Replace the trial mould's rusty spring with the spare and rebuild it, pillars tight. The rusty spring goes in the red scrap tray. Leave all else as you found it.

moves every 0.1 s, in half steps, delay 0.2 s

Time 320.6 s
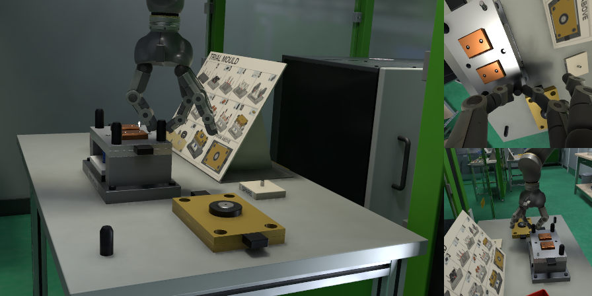C513 R472551512500600500597500477013t500480676i530595676m500517678r470599675e400414508

R503498501500610500500r500498500
R503498501500610500500r500497501
R503498501500610500500
R503498501500610500500
R503500501500610500500
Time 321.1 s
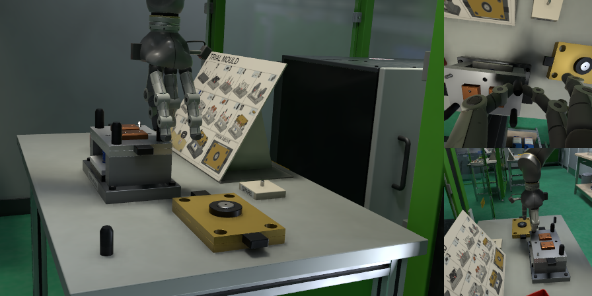C513 R472551512500600500527500404013t500480675i530595676m500517678r470597675e399415518

R503498501498590501500
R503498501498546501500
hold
hold
Rt500515494m500477490r500499501
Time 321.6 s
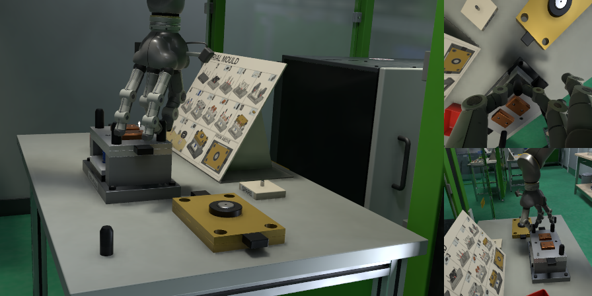C513 R472551512499600500455499411013t500480675i530595676m500517678r470596676e399417526

R503498501502494499500t500506498m500491497r500499500
R503498501502482499500t500499500m500501500r500500499
R502498499500464500500t500498500m500501500r500501500
R502500499500430500500t500497500m500502500r500501500
R500500500500402500500t500497500m500502500
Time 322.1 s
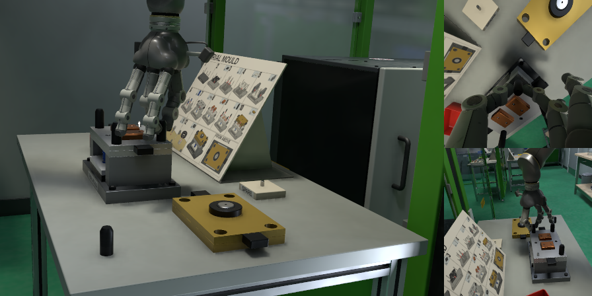C513 R472550512500600500463500407017t500479676i530595676m500519679r470595676e399416524

R500500500500390500500
R498500501500388500500t500499500i500507497m500502500r500507497
R498500501500388500500i500517491r500517490e503492452
R499500498501390502500t500499500i500520488r500517490
R501500497501390502500i500519487r500516489
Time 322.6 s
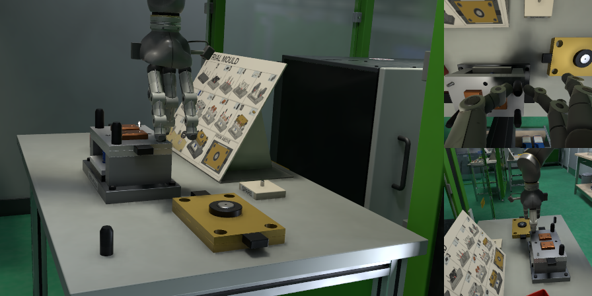C513 R472551512500600499564499423023t500476676i530602673m500522679r470603673e400414513

R500500500500390500500i500514490r500513490
R498500501500390500500
R500500500501390502500
R500500500501390502500i500502498r500503498
R500500500500390500500r500502498
